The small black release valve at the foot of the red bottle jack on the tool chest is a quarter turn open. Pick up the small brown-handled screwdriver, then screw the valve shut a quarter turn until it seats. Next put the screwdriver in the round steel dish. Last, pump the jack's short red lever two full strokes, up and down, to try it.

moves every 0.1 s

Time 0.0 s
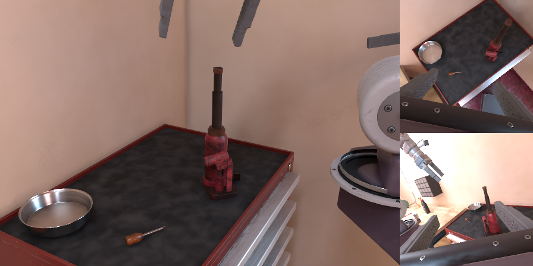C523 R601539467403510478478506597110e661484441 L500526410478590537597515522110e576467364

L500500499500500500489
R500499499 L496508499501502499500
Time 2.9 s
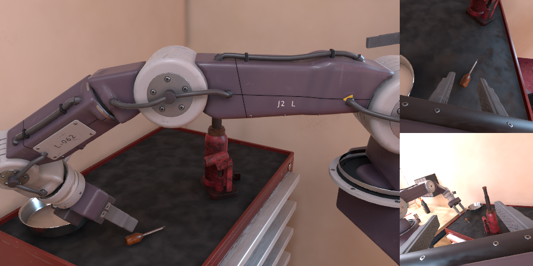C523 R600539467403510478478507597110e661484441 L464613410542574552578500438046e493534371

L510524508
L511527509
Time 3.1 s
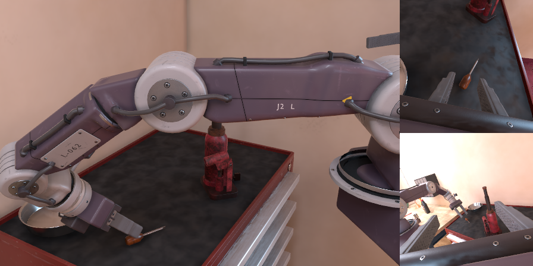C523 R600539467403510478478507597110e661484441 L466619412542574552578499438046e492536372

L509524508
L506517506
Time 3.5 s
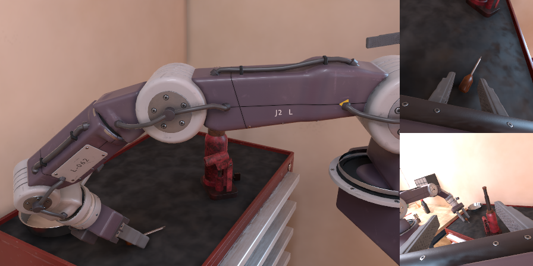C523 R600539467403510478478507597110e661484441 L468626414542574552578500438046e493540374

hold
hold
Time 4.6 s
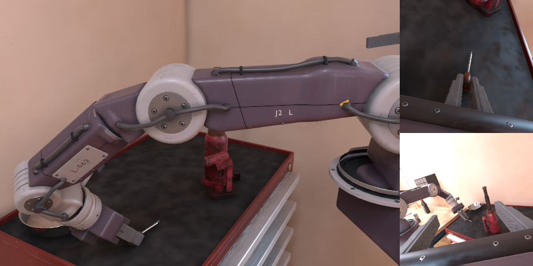C523 R600539467403510478478507597110e661484441 L468627414542574552578500438016e493541374

L502497499
hold
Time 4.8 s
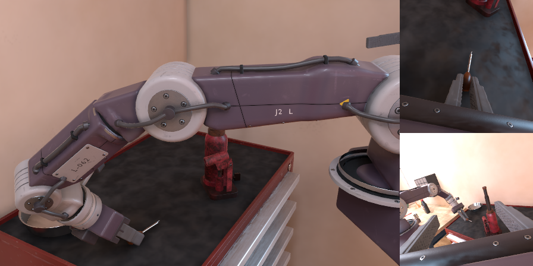C523 R600539467403510478478507597110e661484441 L468626414542574552578500438016e493540374

hold
hold
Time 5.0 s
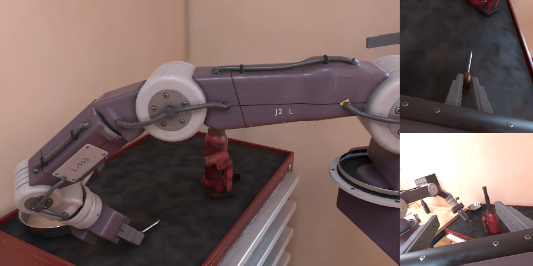C523 R600539467403510478478507597110e661484441 L468626414542574552578500438016e493540374

R491511500499501497482 L501487498
R480523501498501495463 L499475497
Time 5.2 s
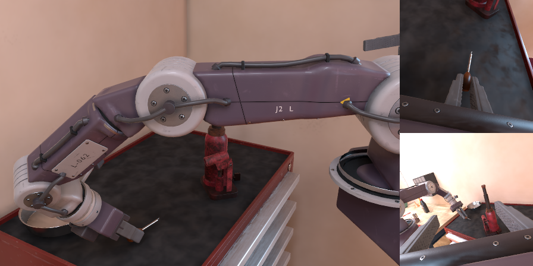C523 R598542467403512478479508597110e660485441 L468623414542574552578500438016e493538374

R470532501498501493500 L498465496
R466536502498502491460 L498461496
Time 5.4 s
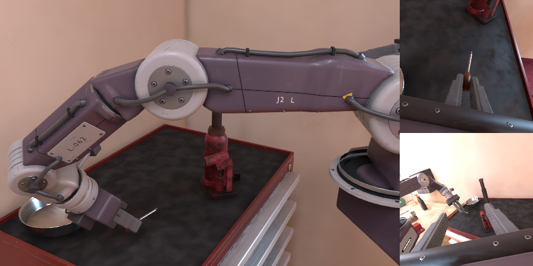C523 R591549468404517478480511597061e657487444 L467616413541575552578500438016e493532373

R464538502498502491482 L499466496
R464538502498502491476 L500476496
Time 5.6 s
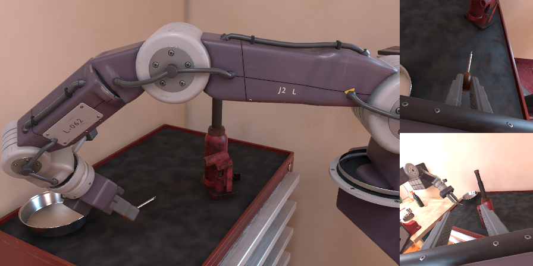C523 R583557468405522479481514597040e652489446 L467609412541575552578500438016e493527373

R464538502498503491500 L501487498
R464539502498503491481
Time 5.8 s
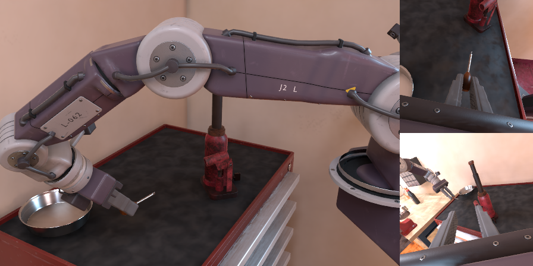C523 R575565469406528480484517597022e646492448 L467607412542574552578500438016e494525373

R463539502498503491500
R463538502498503491482
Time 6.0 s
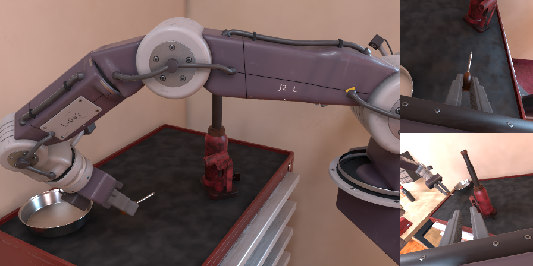C523 R567573469408533480486519597003e640496450 L467607412542574552578500438016e494525373

R464538502498503491500
R464538502498503491500 L502499499
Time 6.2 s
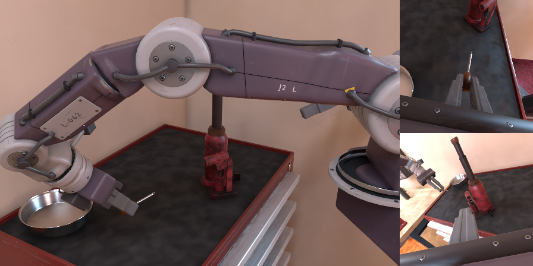C523 R559582470410539481489522597000e634500451 L467607412542574552578500438016e494525373

R464538502498503490500
R465538502498503490500
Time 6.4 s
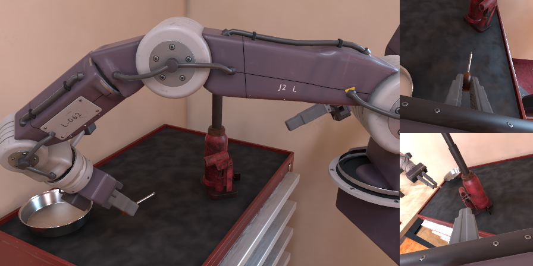C523 R551590470413545481492525597000e628505452 L467607412542574552578500438016e494525373

R465539502498503490500
R465540502497503489500
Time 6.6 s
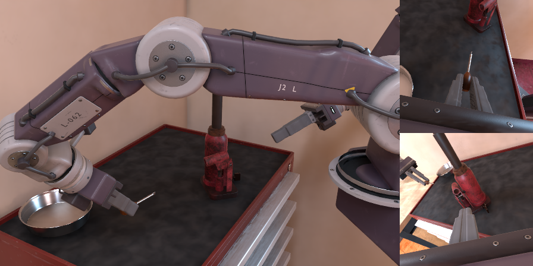C523 R543598471416550481495528596000e622511452 L467607412542574552578500438016e494525373

R466540501497503488500
R469539500497504487500
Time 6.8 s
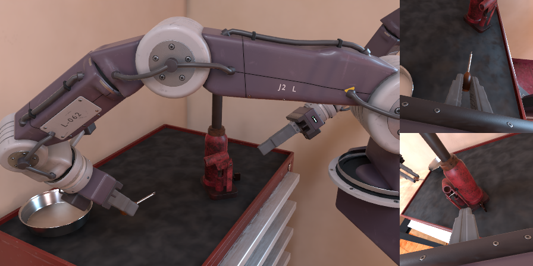C523 R536607471420557481499531595000e616517451 L467607412542574552578500438016e494525373

R477531499498504488500
R487520499499503491500
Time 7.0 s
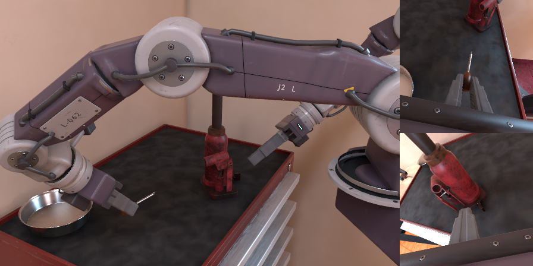C523 R532613471425563481503532595000e611523449 L467608412542574552578500438016e494525373

R495509499
hold
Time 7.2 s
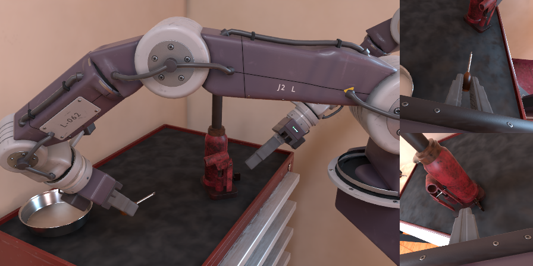C523 R531614470426565482505533594000e610525449 L467607412542574552578500438016e494525373

R501499500500501500500
hold
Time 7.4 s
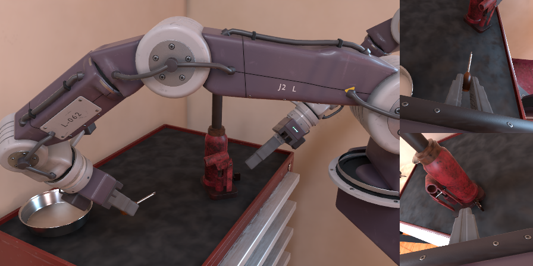C523 R531614471426565482506533594000e610525449 L467607412542574552578500438016e494525373

hold
hold
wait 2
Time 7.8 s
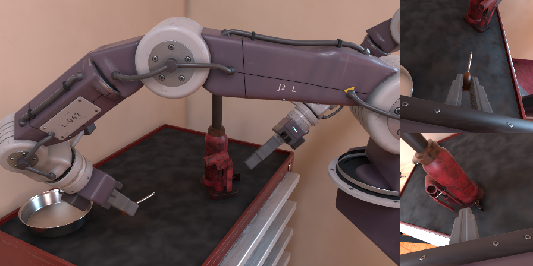C523 R531614471426565482506533594000e610525449 L467607412542574552578500438016e494525373

R503498498
hold
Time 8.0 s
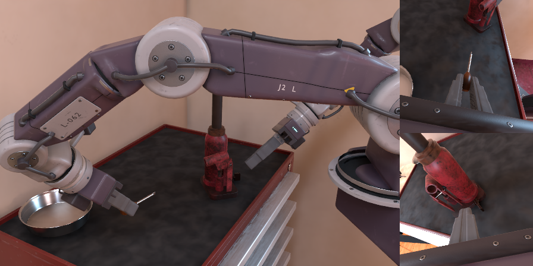C523 R531614470426565482506533594000e610524449 L467607412542574552578500438016e494525373

hold
hold
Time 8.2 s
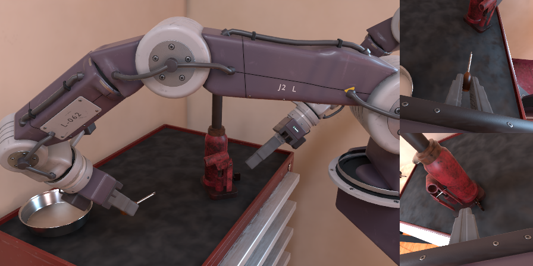C523 R531614470426565482506533594000e610524449 L467607412542574552578500438016e494525373

R491507498
R481514497
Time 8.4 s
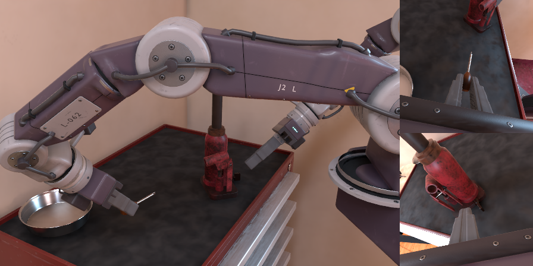C523 R530615470426565482506533594000e609526448 L467607412542574552578500438016e494525373

R483516498
R491512501
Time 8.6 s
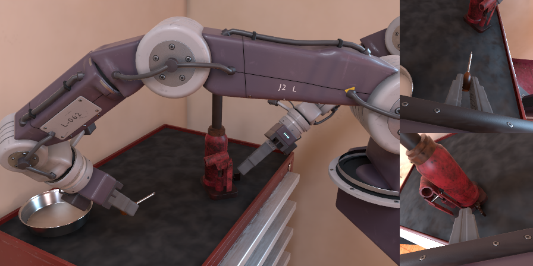C523 R525619470426565481505533594000e607531448 L467607412542574552578500438016e494525373

R496507505
R498502508
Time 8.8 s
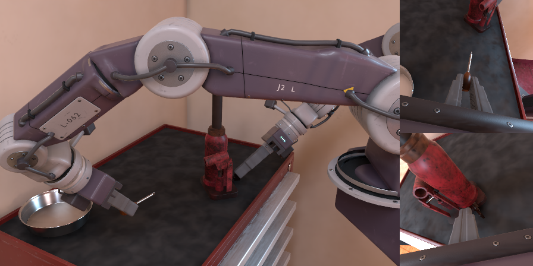C523 R524621471426565482505533594000e607534448 L467608412542574552578500438016e494525373

R499499508
R500498506
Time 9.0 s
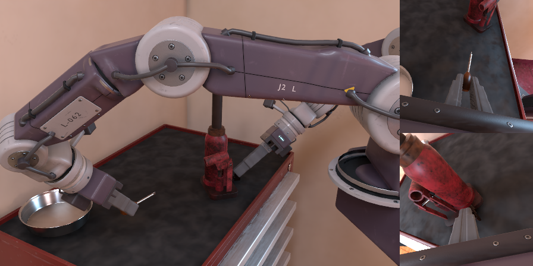C523 R524621473426565482505533594000e607536448 L467607412542574552578500438016e494525373

R500499505
R499499507
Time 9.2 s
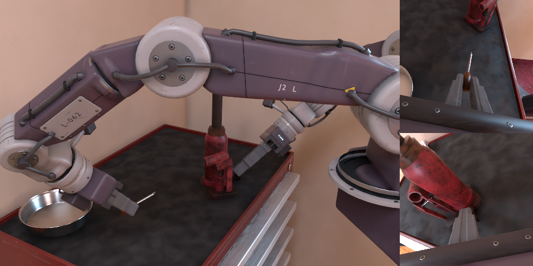C523 R523621473426565481505533594000e607538448 L467607412542574552578500438016e494525373

R499500507
R499500506
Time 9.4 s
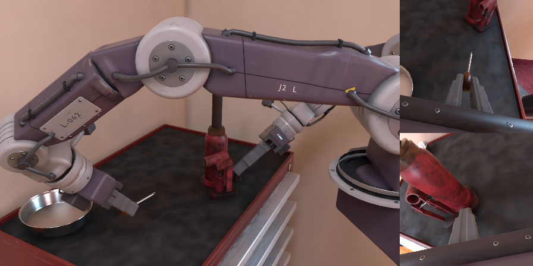C523 R523621474426565481505533594000e607539448 L467607412542574552578500438016e494525373

R500502505
R500503505
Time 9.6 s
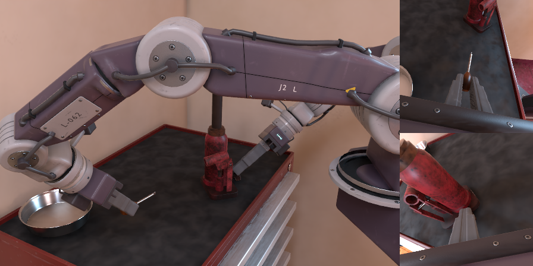C523 R523621475426565481505533594000e607541449 L467607412542574552578500438016e494525373

R500503505
R500503505
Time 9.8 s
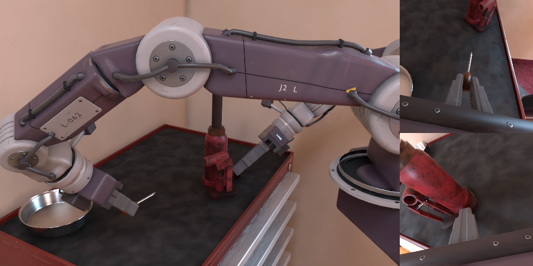C523 R523622475426565481505533594000e608542449 L467607412542574552578500438016e494525373

R500503504
hold
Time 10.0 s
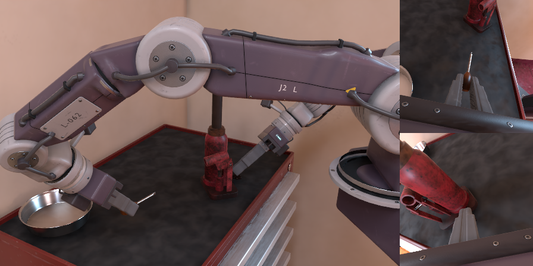C523 R523622476426565481505533594000e608543449 L467607412542574552578500438016e494525373

hold
hold
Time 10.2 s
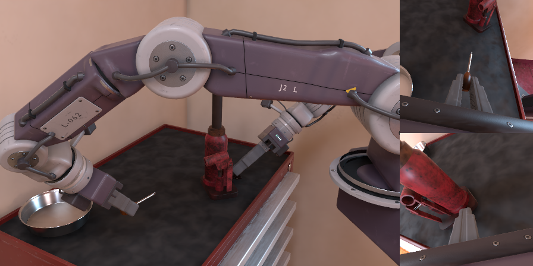C523 R523622476426565481505533594000e608543449 L467607412542574552578500438015e494525373

R503491503 L494499503500495500500
R507479504501500499540 L486499506500490500500
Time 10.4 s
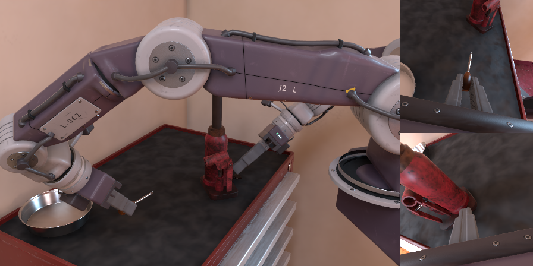C523 R523620477426565482505533594000e608541449 L465607413540574554581499441016e494525373

R514467504 L479498508500486500500
R522461503500500500540 L475497508500484501500
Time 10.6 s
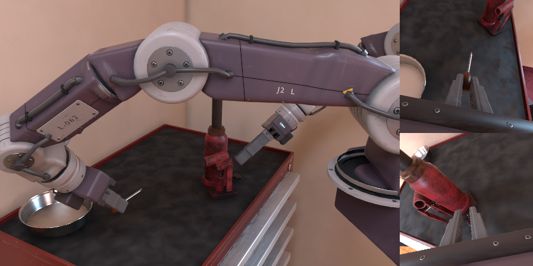C523 R526613478426565482506532594031e609534450 L460607415534574557586499450016e493526372

R528459504500500500540 L473496508501482501500
R530462505500500500540 L472495508501482501500
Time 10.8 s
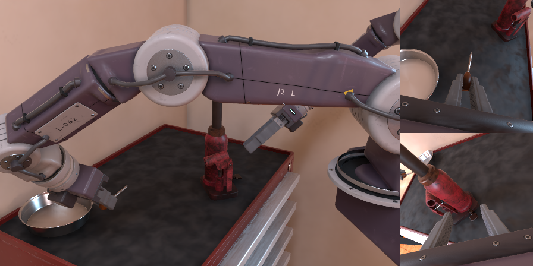C523 R532604479426565483506532595071e612523450 L454607417527574562592499461016e493527372

R526470504500499500540 L471496509500482501500
R519480503499499500530 L470497510500481501500
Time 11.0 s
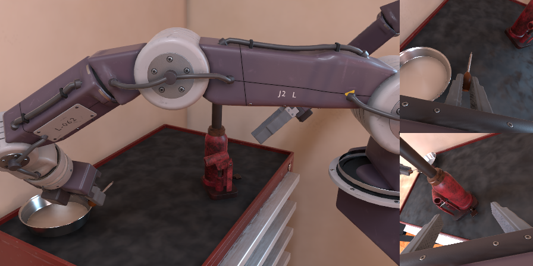C523 R537599480426565483506532595109e615517450 L448606418518574564596499473016e493528371

R510490501 L470497510500481501500
R504496499 L471497508500482501500
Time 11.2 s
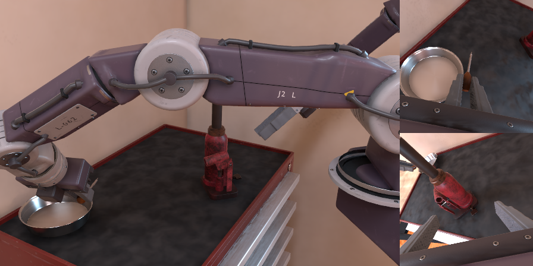C523 R538598480426565482506533594110e617515451 L441606421510574566599500486016e493528372

L473498507500482501500
L475498507500482501500
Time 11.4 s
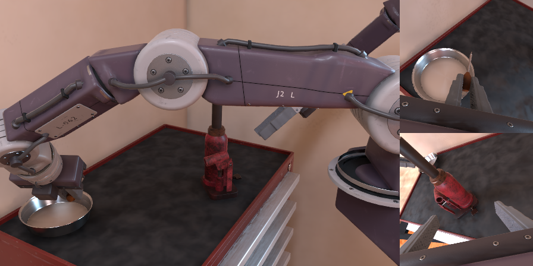C523 R538597480426565482505533594110e617514451 L436606422501574567600500499016e493528372

L478498506500482501500
L481499504500482500500
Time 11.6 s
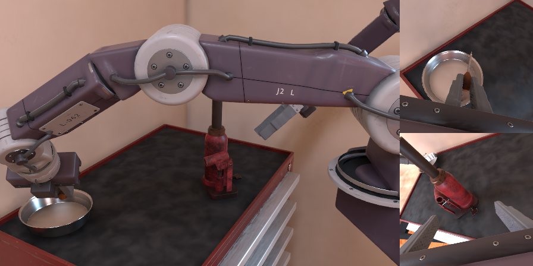C523 R538597480426565482505533594110e617514451 L431606424493574566599500512016e493527373

L485500503500482500500
L488501502500482501500
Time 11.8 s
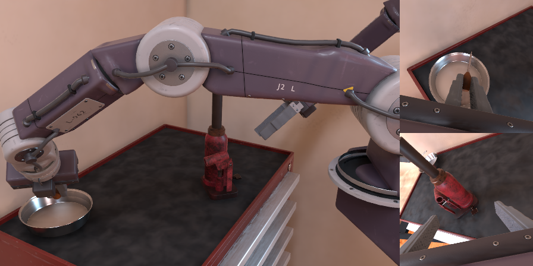C523 R538597480426565482505533594110e617515451 L427606424484574565597499524016e494525374

L493502501500486501500
L498502499500490501500
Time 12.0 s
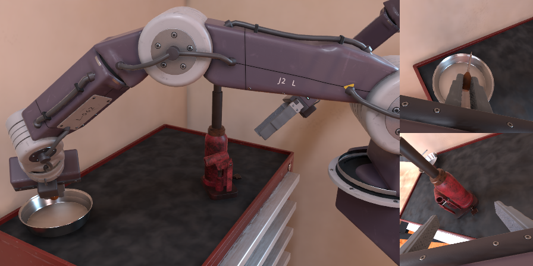C523 R538597480426565482505533594110e617515451 L426607425478574563594500533015e495522375

L500500498500495500500
hold
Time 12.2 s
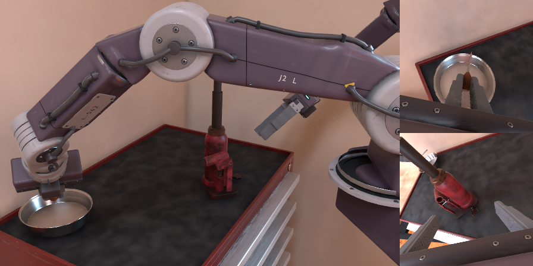C523 R538597480426565482505533594110e617515451 L426607424476574562593500536015e495520376

hold
hold
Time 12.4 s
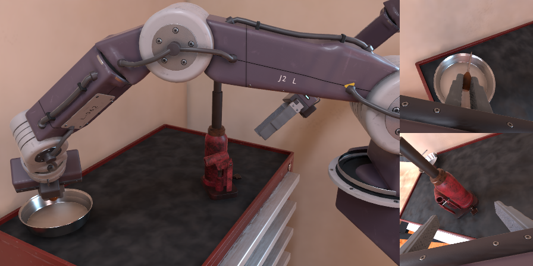C523 R538597480426565482505533594110e617515451 L426607424476574562593500536015e495521376

L502513502
L501527503
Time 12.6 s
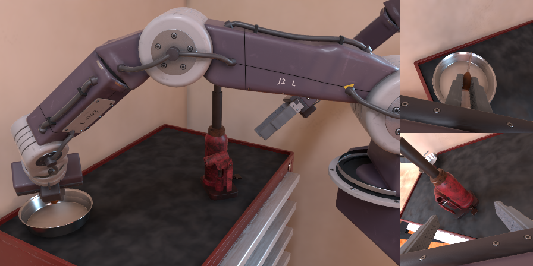C523 R538597480426565482505533594110e617515451 L426611425477575562593499536015e495522376

L501531503
L501525502
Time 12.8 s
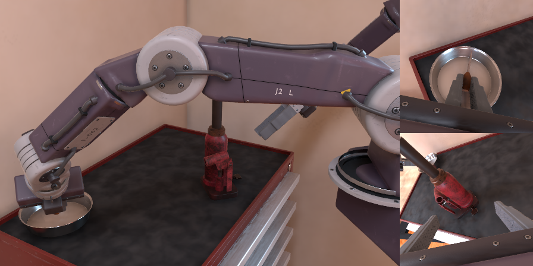C523 R538598480426565482505533594110e617515451 L426618426477574563593499536015e494528376

L501518501
L501511500500500501521
